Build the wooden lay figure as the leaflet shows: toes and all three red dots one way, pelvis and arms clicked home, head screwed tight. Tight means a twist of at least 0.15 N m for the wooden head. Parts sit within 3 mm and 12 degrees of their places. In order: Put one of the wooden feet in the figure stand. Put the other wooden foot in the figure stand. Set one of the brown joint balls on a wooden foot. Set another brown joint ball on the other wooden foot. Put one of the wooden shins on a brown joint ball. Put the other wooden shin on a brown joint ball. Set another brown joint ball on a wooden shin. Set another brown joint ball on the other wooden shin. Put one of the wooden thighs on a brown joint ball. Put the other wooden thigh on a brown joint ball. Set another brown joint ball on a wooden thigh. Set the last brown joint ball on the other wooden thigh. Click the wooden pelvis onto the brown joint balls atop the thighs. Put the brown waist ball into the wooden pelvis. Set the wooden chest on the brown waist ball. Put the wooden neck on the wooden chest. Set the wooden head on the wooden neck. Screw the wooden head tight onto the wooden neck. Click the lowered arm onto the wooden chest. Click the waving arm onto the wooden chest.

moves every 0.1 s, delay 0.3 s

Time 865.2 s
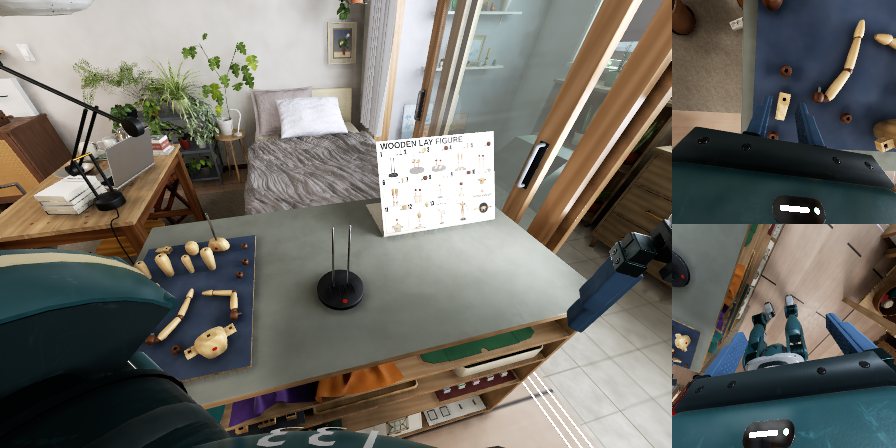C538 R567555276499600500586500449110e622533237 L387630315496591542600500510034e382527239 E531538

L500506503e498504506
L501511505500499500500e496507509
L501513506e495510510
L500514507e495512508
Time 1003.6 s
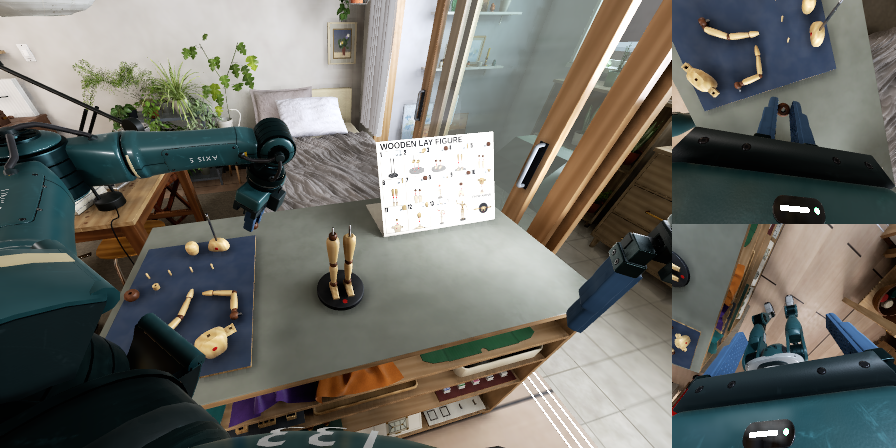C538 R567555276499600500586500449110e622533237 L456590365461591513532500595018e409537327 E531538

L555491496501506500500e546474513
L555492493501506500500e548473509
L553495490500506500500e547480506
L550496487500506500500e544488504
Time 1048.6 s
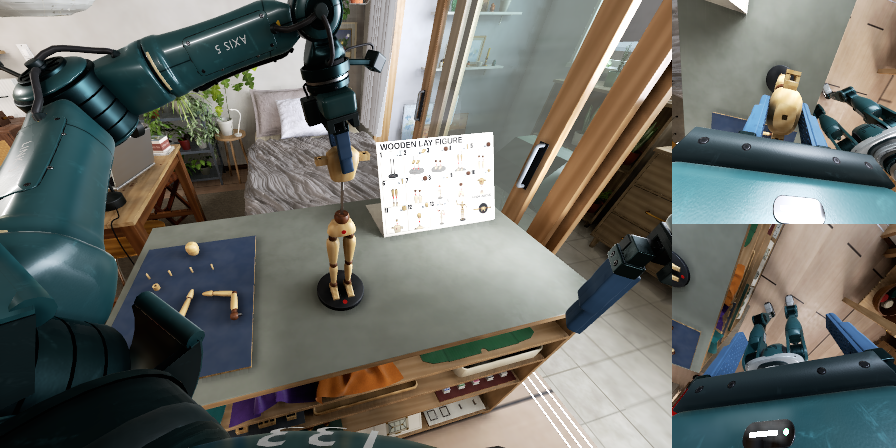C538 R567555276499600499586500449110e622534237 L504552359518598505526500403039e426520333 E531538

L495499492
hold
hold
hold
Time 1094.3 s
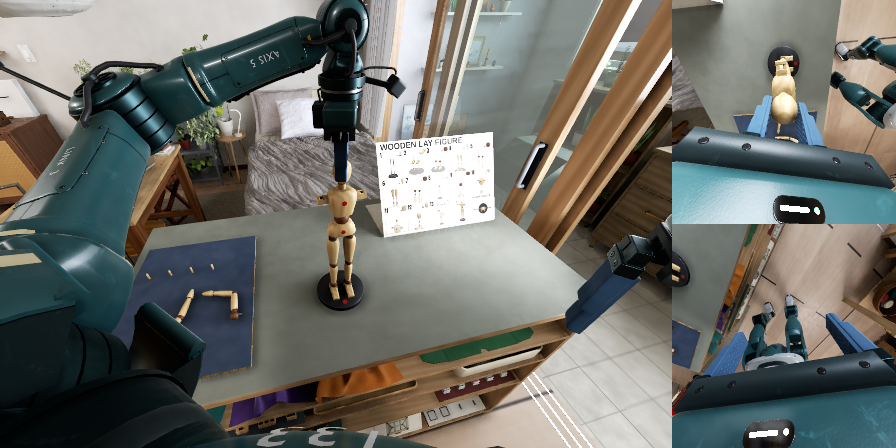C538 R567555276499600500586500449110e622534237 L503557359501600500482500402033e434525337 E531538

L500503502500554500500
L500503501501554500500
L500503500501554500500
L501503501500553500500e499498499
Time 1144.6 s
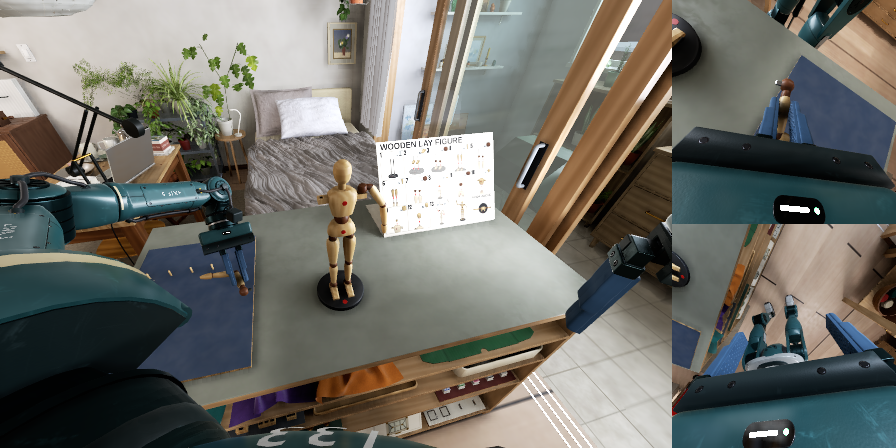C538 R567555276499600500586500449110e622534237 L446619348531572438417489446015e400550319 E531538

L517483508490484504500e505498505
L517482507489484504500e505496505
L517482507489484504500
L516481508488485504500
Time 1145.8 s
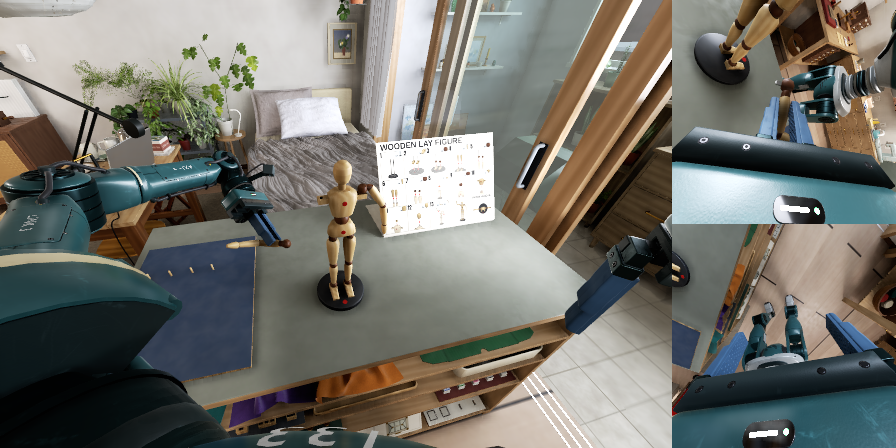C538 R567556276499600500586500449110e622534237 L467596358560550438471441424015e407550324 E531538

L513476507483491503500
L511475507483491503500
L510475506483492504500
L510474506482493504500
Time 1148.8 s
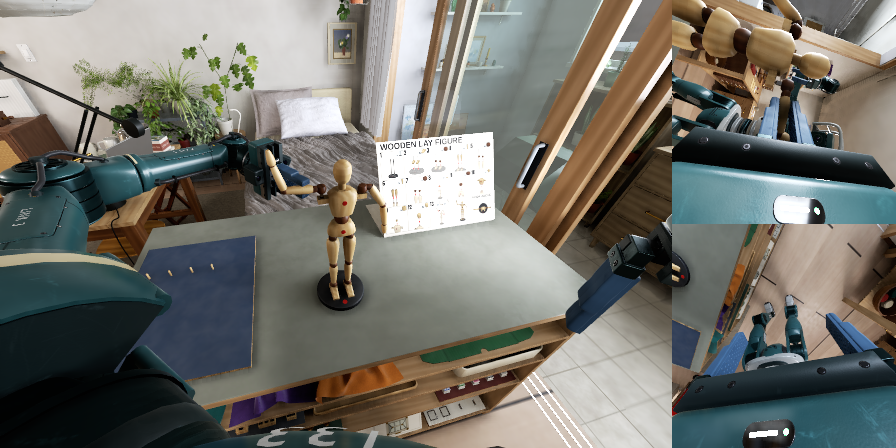C538 R567555276499600500586500449110e622534237 L486562355578506438508400501015e407547325 E531538

L500504500
L500504500
L500504500
hold
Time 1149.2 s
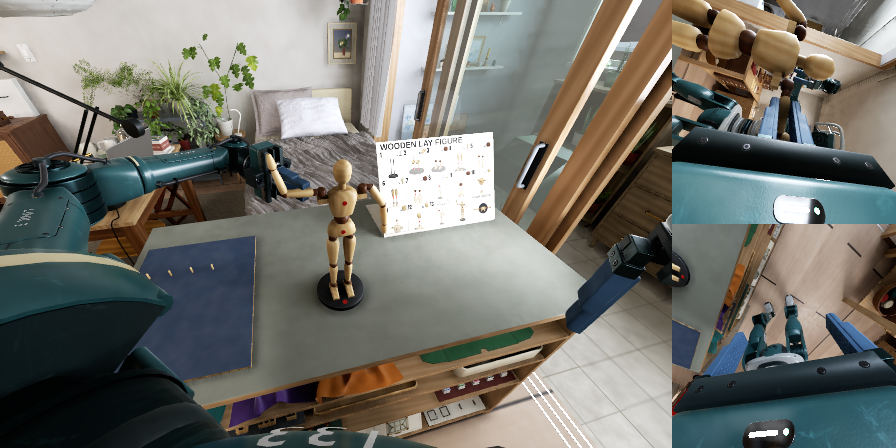C538 R567555276499600500586500449110e622534237 L487564355578506438508400501015e407547325 E531538

hold
L500500500500500500500
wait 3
L500500500500500500515
L500500500500500500511
hold
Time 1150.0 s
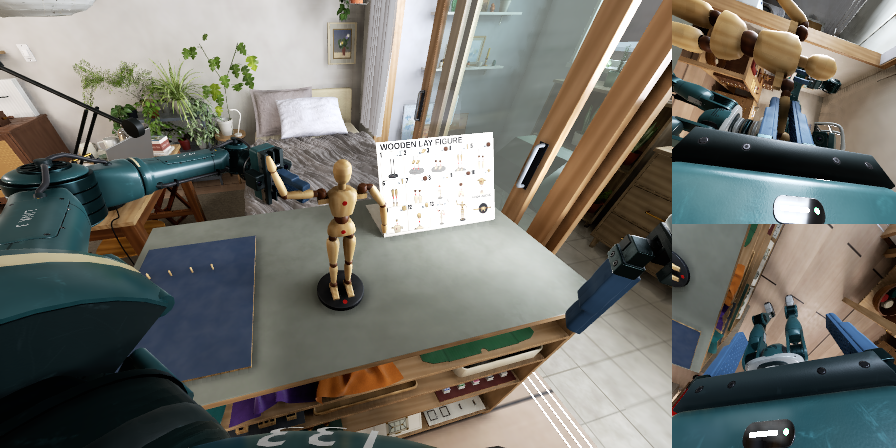C538 R567555276499600500586500449110e622534237 L487565355578505438507400501015e407547325 E531538

hold
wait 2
L492501507500500501500
L483500513501500501514
L476491516507497503500
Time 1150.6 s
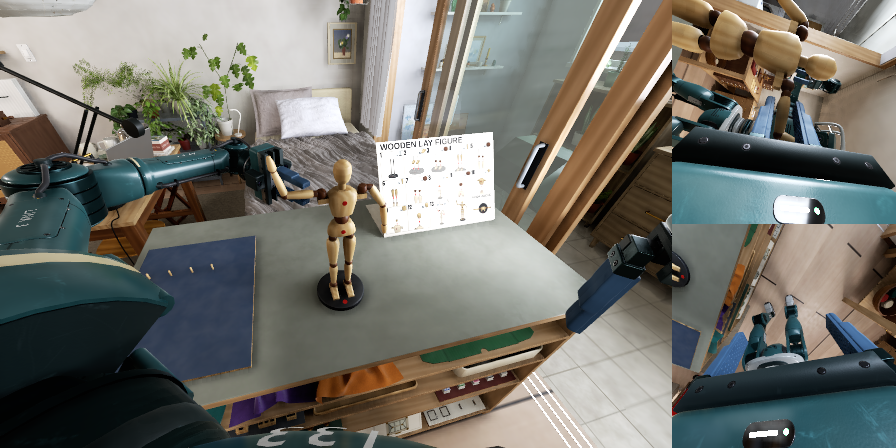C538 R567555276499600500586500449110e622534237 L487565355578505438508400501026e407547325 E531538

L474481516514494505500
L475471512521491508500
L478467507526488510500
L481469502528487512500
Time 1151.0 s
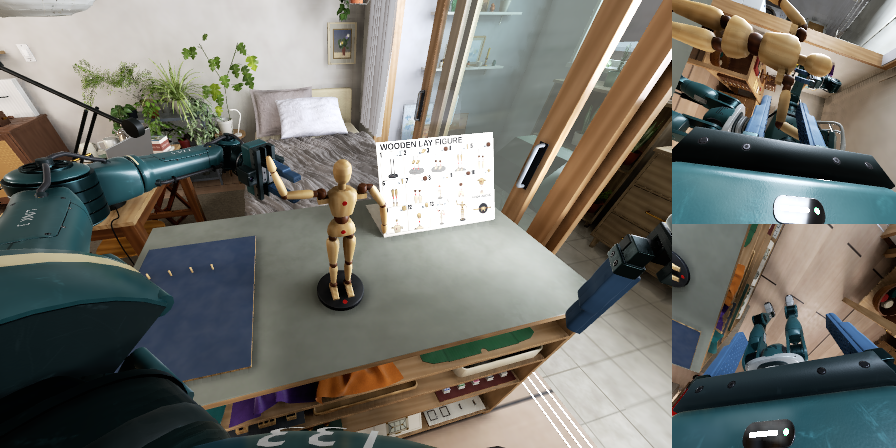C538 R567555275499600499586500449110e622534237 L481563360579509439510401497040e407547325 E531538

L483473499527487514500
L486478497526487515500
L488482494525487516500
L491487490524488517500
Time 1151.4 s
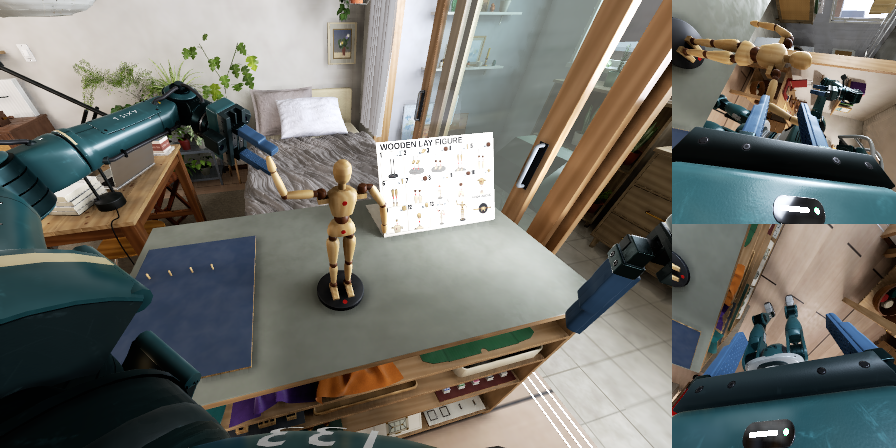C538 R567555276499600499586500449110e622534237 L471551363584539461526410466040e397540316 E531538

L492491486524488518500
L494497482523487520500
L496501479522487520500
L499505476520488521500
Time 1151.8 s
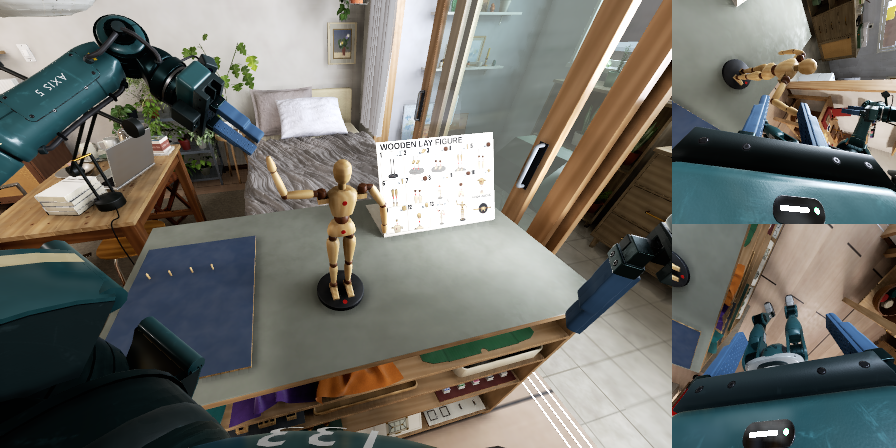C538 R567555276499600499586500449110e622534237 L466543360575566496553436444040e389539305 E531538

L501508474518489521500
L502510477514491517500
L502509482510493512500
L501505491504496506500
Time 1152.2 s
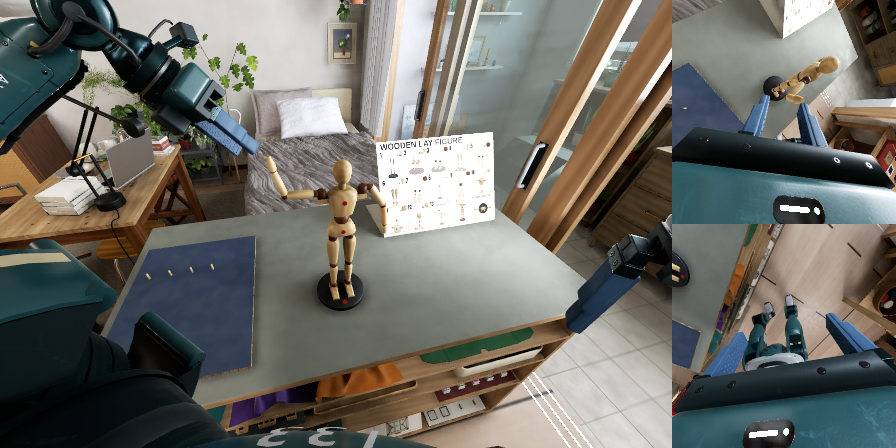C538 R567555276499600499586500449110e622534237 L464543352550580532578475442040e385540298 E531538

L501502497
hold
hold
hold
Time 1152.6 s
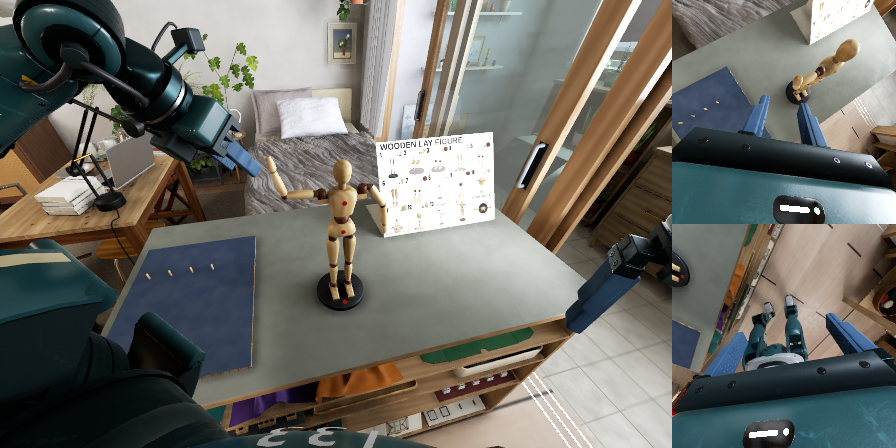C538 R567555276499600500586500449110e622534237 L465547344530581550586500449040e385539299 E531538

hold
L500501500
L500501499500500501500
hold
hold
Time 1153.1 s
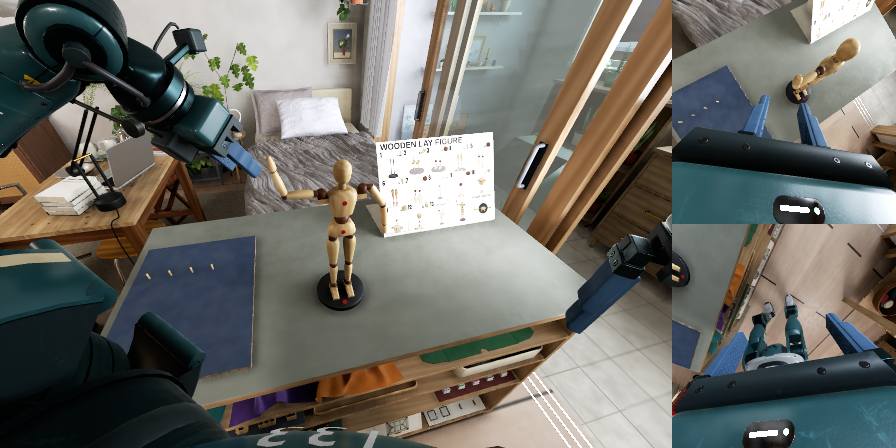C538 R567555276499600500586500449110e622534237 L465547344530582549586499449040e385539300 E531538

hold
L493497496
L484492492500501500540e493506487
L475487487500500500540e490509480
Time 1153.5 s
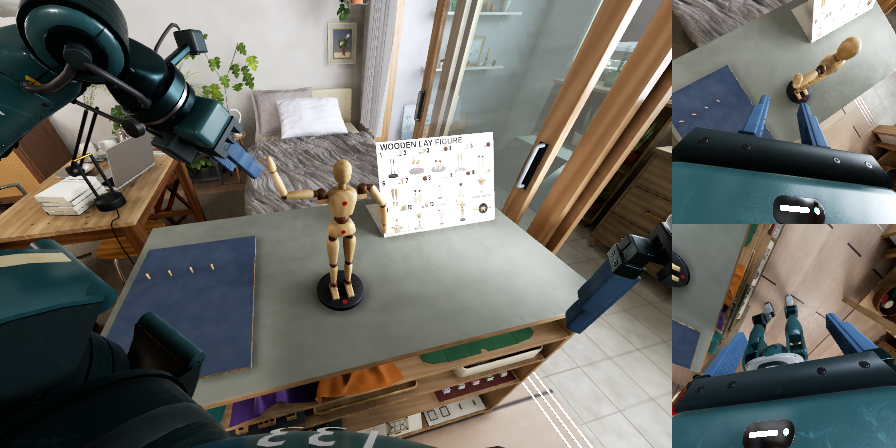C538 R567555276499600500586500449110e622534237 L465547344529582549586500449040e386539300 E531538

L469485484500500500540e491512477
L468485484500500500540
L470486485500500500540
L476489488500500500540
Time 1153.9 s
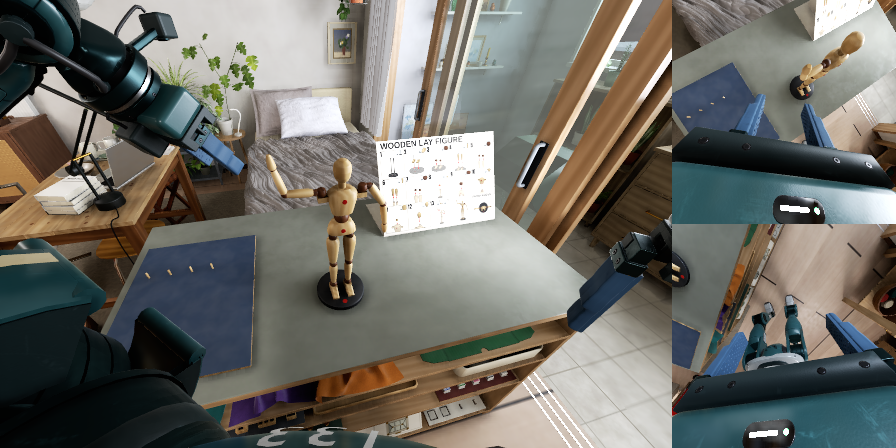C538 R567555276499600500586500449110e622534237 L457543340530582549586500449056e383540295 E531538

L483492491
L491496496
hold
L500500500
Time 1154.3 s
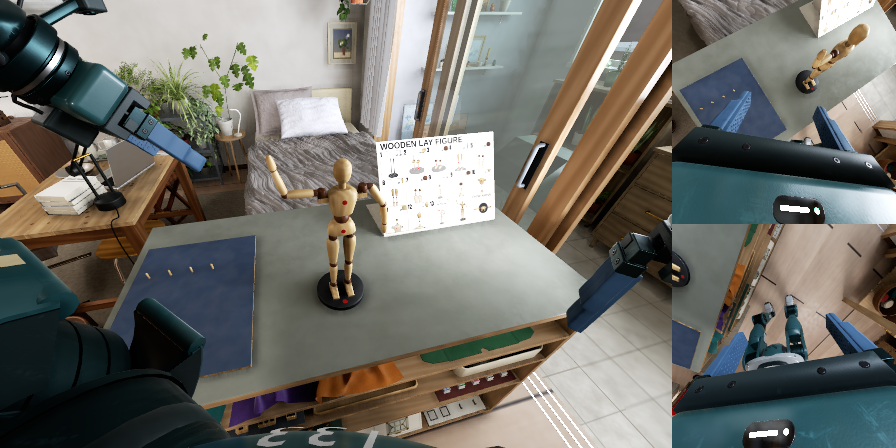C538 R567555276499600500586500449110e622534237 L446537334530581550586500448092e380545286 E531538

hold
hold
hold
hold
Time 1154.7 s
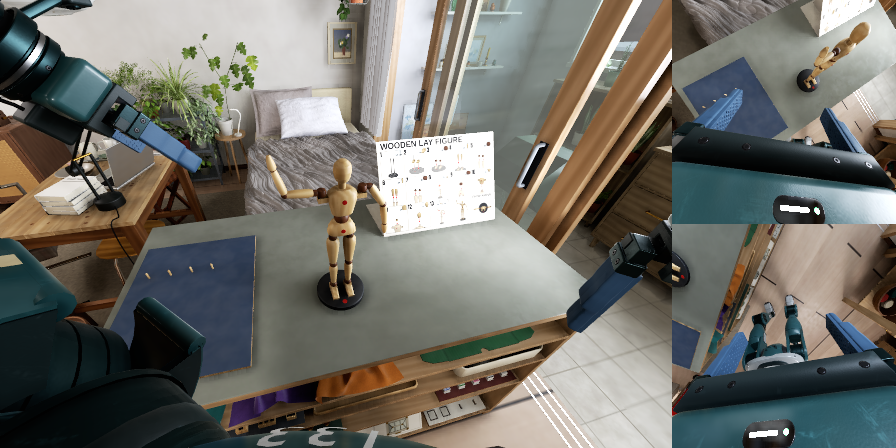C538 R567555276499600500586500449110e622534237 L444537333530582549586500448110e380545285 E531538

hold
hold
hold
hold
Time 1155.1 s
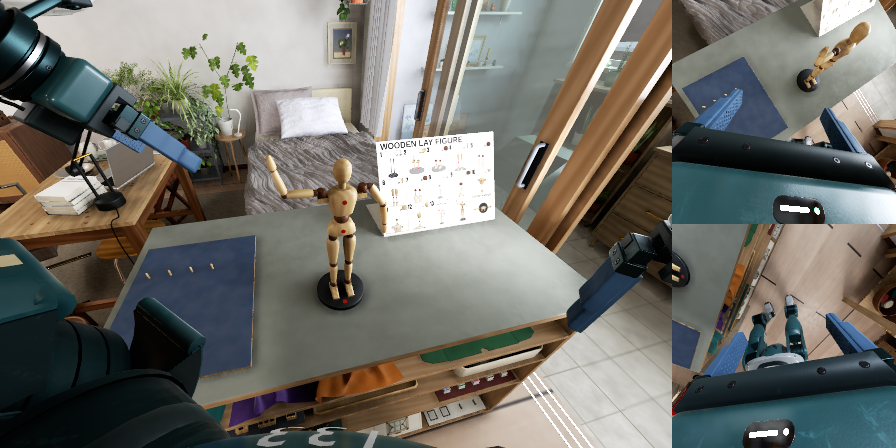C538 R567555276499600500586500449110e622534237 L444537333530582549586500448110e380545285 E531538

hold
hold
hold
hold
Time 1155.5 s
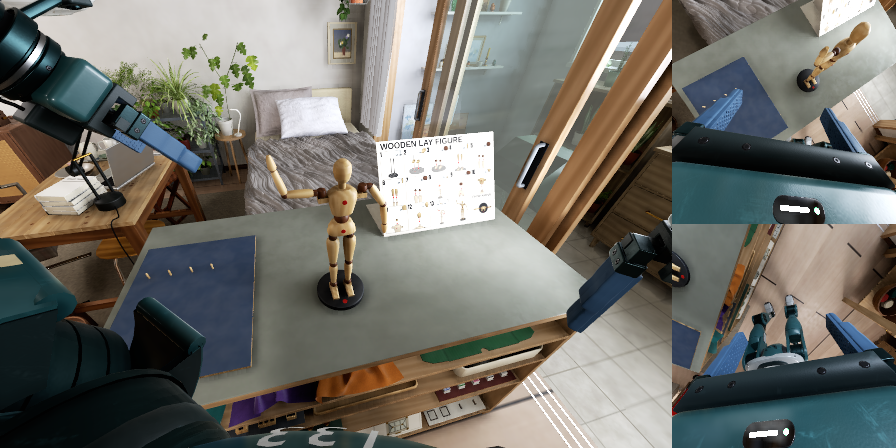C538 R567555276499600500586500449110e622534237 L444537333530582549586500448110e380545285 E531538

done
